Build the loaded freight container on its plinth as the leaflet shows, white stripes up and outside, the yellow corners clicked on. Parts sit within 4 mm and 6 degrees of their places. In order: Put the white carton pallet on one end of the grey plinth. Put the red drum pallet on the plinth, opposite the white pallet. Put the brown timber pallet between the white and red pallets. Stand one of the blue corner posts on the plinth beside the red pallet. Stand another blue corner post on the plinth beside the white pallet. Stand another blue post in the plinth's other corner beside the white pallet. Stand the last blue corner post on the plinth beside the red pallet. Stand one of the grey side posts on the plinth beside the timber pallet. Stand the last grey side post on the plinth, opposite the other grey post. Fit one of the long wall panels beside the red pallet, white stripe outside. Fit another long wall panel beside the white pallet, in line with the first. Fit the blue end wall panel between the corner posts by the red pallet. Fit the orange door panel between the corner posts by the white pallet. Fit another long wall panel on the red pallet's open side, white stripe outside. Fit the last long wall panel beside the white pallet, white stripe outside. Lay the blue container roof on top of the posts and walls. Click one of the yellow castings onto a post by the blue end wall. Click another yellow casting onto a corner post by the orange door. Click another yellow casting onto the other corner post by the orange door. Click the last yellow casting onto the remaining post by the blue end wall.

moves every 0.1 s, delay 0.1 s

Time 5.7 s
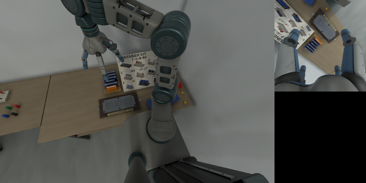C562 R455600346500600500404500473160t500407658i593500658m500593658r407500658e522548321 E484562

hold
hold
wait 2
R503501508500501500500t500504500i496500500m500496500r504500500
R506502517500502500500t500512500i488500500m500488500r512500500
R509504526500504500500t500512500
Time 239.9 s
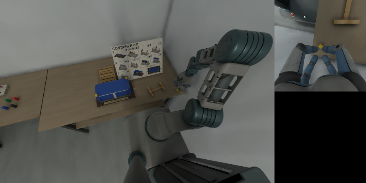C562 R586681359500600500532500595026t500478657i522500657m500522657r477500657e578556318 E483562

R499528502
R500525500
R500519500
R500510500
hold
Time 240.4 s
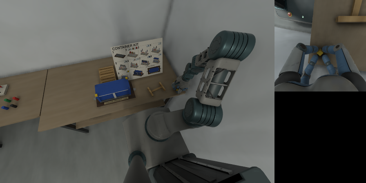C562 R586694359499600500532501595026t500478657i522500657m500522657r477500657e580564328 E483562

hold
Rt500504500i496500500m500496500r504500500
hold
Rt500504500m500496500r504500500
Rt500504500i496500500m500496500r505500500
Rt500504500i496500500m500496500
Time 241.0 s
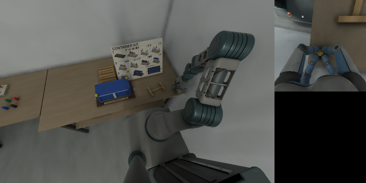C562 R586694359499600500532500595018t500481657i519500657m500519657r481500657e580564329 E483562

Rt500504500i496500500m500496500r505500500
Rt500499500i498500500m500501500r501500500
Rt500504498i494500497m500494497r507500497
Rt500508495i488500493m500487493r513500493
Rt500512494i483500490m500482490r518500490
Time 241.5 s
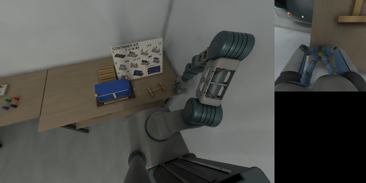C562 R586694359499600500532500595012t500485657i515500657m500516657r485500657e580564329 E483562

Rr517500490
Rt500510495
hold
hold
R495490499500499500500t500516491i476500485m500475485r525500484
R487481498500498500500t500521487i469500478m500468478r532500477
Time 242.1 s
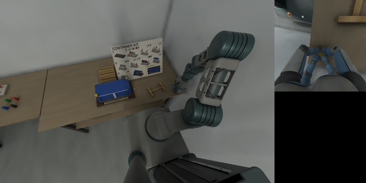C562 R586694359499600500532500595010t500486656i515500656m500515656r485500657e580564329 E483562

R471477497500496500500i468500477m500468477r533500476
R456479496500494500500m500468477
R446481494500492500500e472486484
R441481493499491500500
R440480493499490500500e474490484
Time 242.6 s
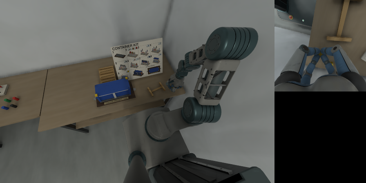C562 R569684357500600500524500597009t500486656i514500656m500515656r486500656e569556321 E483562

R440481494499489500500e478491484
R440481493500488500500
R440481493500488501500
R439481494499488501500
R440480494499488501500
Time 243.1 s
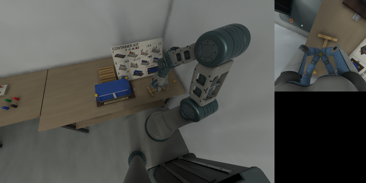C562 R536673354500600500504500600009t500486656i514500656m500515656r486500656e557551314 E483562

R440481493500488500500
R440481493500488500500
R440481494500489500500
R441482494499491501500
R447486494499493501500
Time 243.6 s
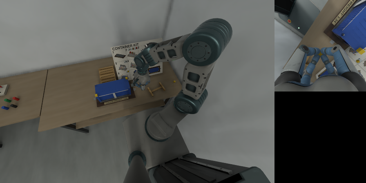C562 R504663350500600500482500598009t500486656i514500656m500515656r486500656e546550316 E483562

R457491495500495500500
R472501497500497500500
R486510499
R496509500500499501500
hold
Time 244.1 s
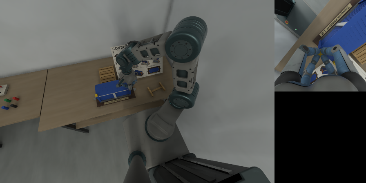C562 R485661348501600500474501597009t500486656i514500656m500515656r486500656e535552321 E483562

hold
hold
hold
R501502501
R501504501
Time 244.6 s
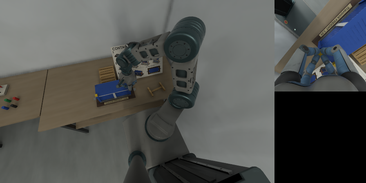C562 R484661348500600500473500596009t500486656i514500656m500515656r486500656e534552321 E483562

R500504501
R500504500
R500504500
R500504500
R500504500
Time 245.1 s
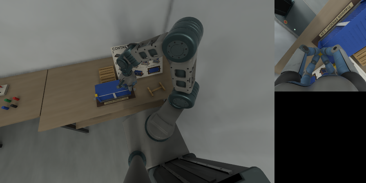C562 R484664348500600500473500596009t500486656i514500656m500515656r486500656e533552322 E483562

R500504500
R500504500
R500505500
hold
R500500500
hold
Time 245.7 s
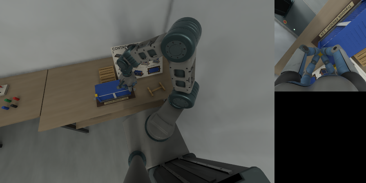C562 R484665349500600500473500596009t500486656i514500656m500514656r486500656e532553322 E483562

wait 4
Rt500516491i473500483m500473482r527500482
Rt500506497i489500494m500489494r511500494
Rt500499500i501500500m500501500r499500500
Rt500497500i503500500m500503500r497500500
Rt500496500i504500500m500504500r496500500
hold
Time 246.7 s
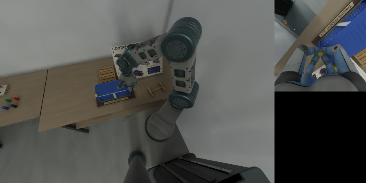C562 R484665348500600500473500596016t500483656i517500656m500518656r483500657e532553322 E483562

hold
Ri502500500m500502500
Ri502500500m500502500
Rm500502500
R500499500i501500500
R501490500m500500501
R503480501t500498500m500500501r498500500
R514482505500499500500t500497501i501500501m500501501
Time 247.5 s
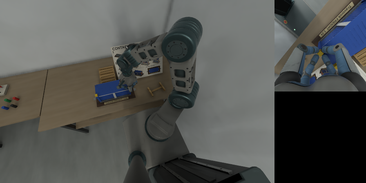C562 R485663348500600500473500596020t500481656i520500656m500521656r481500657e534552321 E483562

R526491509499497499500i502500501r497500500
R541501514499494499500t500498501r498500501
R552508517500492499500m500502501
R558510519500491499500m500501500
R560510520500490498500m500501500
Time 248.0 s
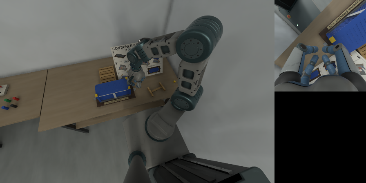C562 R501660354500600499466501594024t500478657i522500657m500521657r478500657e544550318 E483562

R560511520500488498500
R560511520500487498500
R560511520500487498500
R560511520500487498500
R560510520501488498500
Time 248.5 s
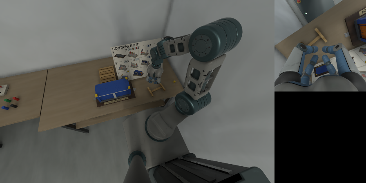C562 R534666365503600499446502584025t500478657i522500657m500522657r478500658e555550319 E483562

R560510520501488498500e520509508
R560511520501488498500
R560511519501489498500
R556511519501491498500
R551512518501493498500
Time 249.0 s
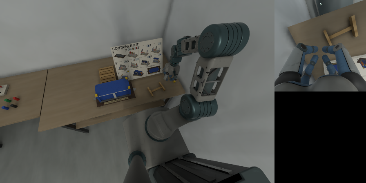C562 R566672375505600500429504570025t500478657i522500657m500522657r478500658e565555325 E483562

R536514513501495499500
R519516507501497499500
R507511503
hold
R500500500500500500500
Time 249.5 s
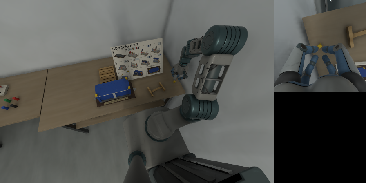C562 R583679381507600501424504564025t500478657i522500657m500522657r478500658e572561332 E483562

hold
R499501500
R499509501500499500500
R499519501
R500526502501499500500
R501528501501499500500e503516513
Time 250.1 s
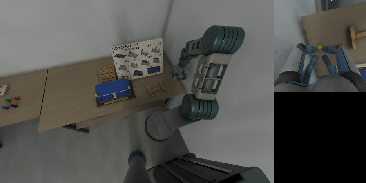C562 R583683381507600501423504564025t500478657i522500657m500522657r478500658e573563335 E483562

R501524500
R501519500500499500500
R501511501
hold
hold
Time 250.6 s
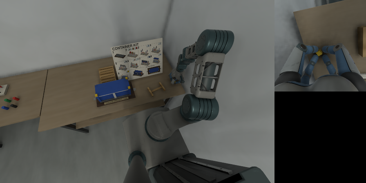C562 R583694381506600501422504562025t500478657i522500657m500522657r478500658e574569341 E483562

hold
Rt500504500i497500500m500496500r505500499
Rt500505500i496500500r506500499
Rt500505500m500496500r505500500
Rt500505500i496500500m500496500r504500500
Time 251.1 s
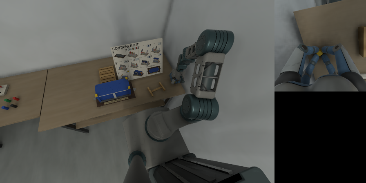C562 R583694382506600502422504562018t500482657i519500657m500519657r482500657e574569341 E483562

Rt500505500i496500500m500496500r504500500
Rt500505500i496500500m500496500r505500500
Rt500502499i498500499m500498499r502500499
Rt500506496i492500495m500491495r509500495
Rt500510494i485500492m500484491r516500491
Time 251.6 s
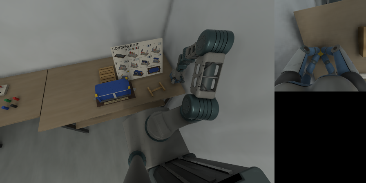C562 R583694382506600502422504562013t500485658i517500657m500517658r484500658e574569341 E483562

R499499499t500514492i480500489m500479488r520500488
R495491498500501500500t500520488i471500481m500470480r529500480
R488481497t500522485i468500477m500467476r533500476
R472478493500502500500t500522486m500467476
R456479488500503500500
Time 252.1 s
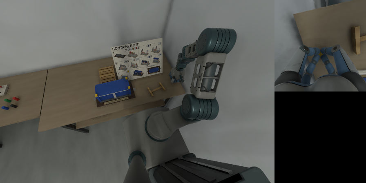C562 R580689380507600502423504563009t500487656i515500656m500515657r486500656e572566338 E483562

R445480484500504500500t500521487
R441480483499505501500
R440480483499506501500e474486483
R439480483499506501500e476489483
R439480483500507501500e477489485
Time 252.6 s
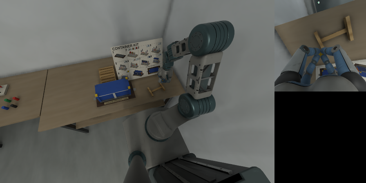C562 R550678372506600502429503570009t500487656i515500656m500515657r486500656e558557329 E483562

R439480484500507501500e479491487
R440481483499507501500e481495490
R440481483499507501500
R439482484499508501500
R437483487499508501500
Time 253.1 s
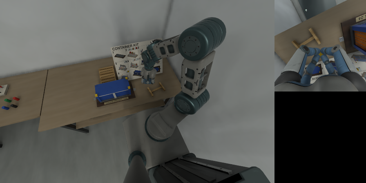C562 R517668363505600501439503579009t500487656i515500656m500515657r486500656e547552323 E483562

R437486489500507501500
R436489491500507501500
R435493493499508501500
R434494495500508501500
R435495496500507501500t500520487m500466475r532501476
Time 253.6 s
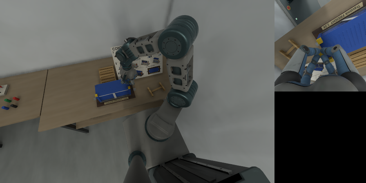C562 R483662358505600500451503587009t500487656i515500656m500515657r486500656e531553326 E483562

R435495496500507501500
R435495496500506501500e458516509
R435495496500506501500
R435495495501506501500
R435496496501505501500
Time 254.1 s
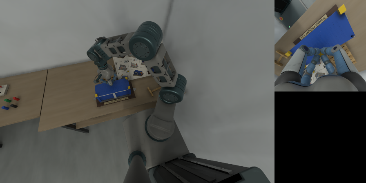C562 R447658356504600499462503593009t500487656i515500656m500515657r486500656e507560331 E483562

R440498496500504501500
R448500497500503501500
R465507498501502501500
R483513499
R495510500
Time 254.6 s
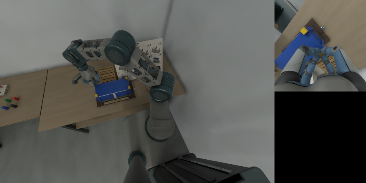C562 R422660354504600499468502595009t500487656i515500656m500515657r486500656e485569333 E483562

hold
Rt500520488i468501477r532501476
Ri468501477r532501476
Ri468501477r532501476
R501502500i468501477r532501476
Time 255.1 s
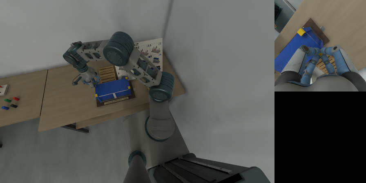C562 R421661354503600500468501595009t500487656i515500656m500515657r486500656e483570333 E483562

R502504500500500501500i468501477r532501476
R502505500i468501477r532501476
R501505500i468502477r532501476
R500506500i468502477r532502476
R500506500i468502477m500465474r532502476
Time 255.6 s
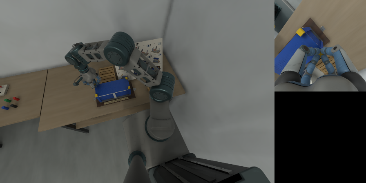C562 R421664354502600500468501595009t500487656i515500656m500515657r486500656e483571334 E483562

R500505500i468502477r532502476
R500505500i468502477r532502476
Ri468502477r532502476
Ri468502477r532502476
R500500500t500519488i468502477r532502476
Ri468502477r532502476
Ri468502477r532502476
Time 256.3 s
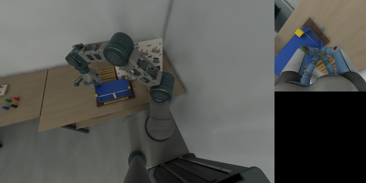C562 R421665354502600500468501595009t500487656i515500656m500515657r487500656e482571334 E483562

Ri468502477r532502476
Ri468502477r532502476
Ri468502477r532502476
R501501500t500515492i475502484m500473482r525502484
Rt500505497i491501495m500490495r509501495
Rt500499500i501500500m500501500r499500500
Rt500497500i503500500m500503500r497500500
Rt500496500i504500500m500504500r496500500
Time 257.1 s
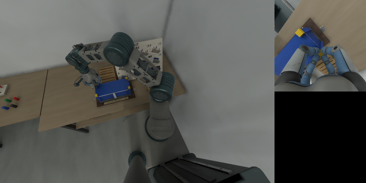C562 R421665354502600500468501595013t500485656i517500657m500517657r485500657e483571334 E483562

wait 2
Rt500498500i500500499r498500500
Ri499500500r498500500
hold
R500498500r499500500
R500490500t500501500
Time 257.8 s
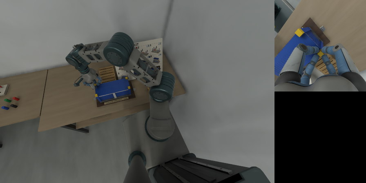C562 R421665354502600500468501595020t500481656i519500656m500520657r481500656e483571334 E483562

R499480500t500499500i501500500r499500500
R499469500t500498501i502500501m500501500r498500501
R499461501t500497501i503500501
R499457501t500498501
R499457501
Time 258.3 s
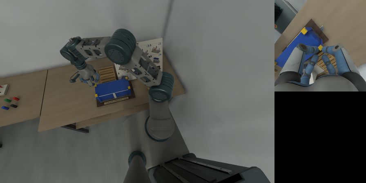C562 R421653354502600500468501595022t500479657i520500657m500521657r479500657e485566333 E483562

R499465500499500499500
R500475500r499500500
R500487500m500501500
R500496500
hold
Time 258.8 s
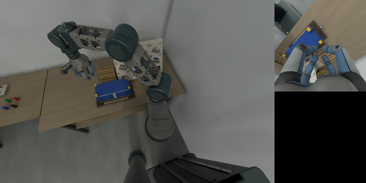C562 R421636354502600499468502595024t500479657i522500657m500521657r478500657e487562332 E483562

hold
hold
hold
hold
hold
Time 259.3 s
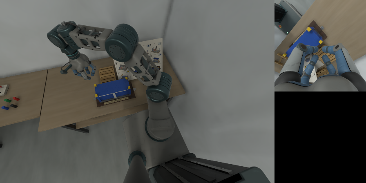C562 R420636354503600499468502595024t500479657i522500657m500522657r478500657e487562332 E483562

hold
hold
hold
hold
hold
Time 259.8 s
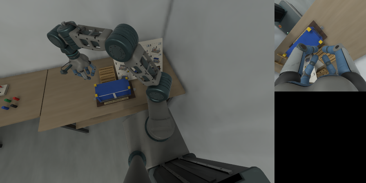C562 R420636354503600499468502595024t500479657i522500657m500522657r478500657e487562332 E483562

done
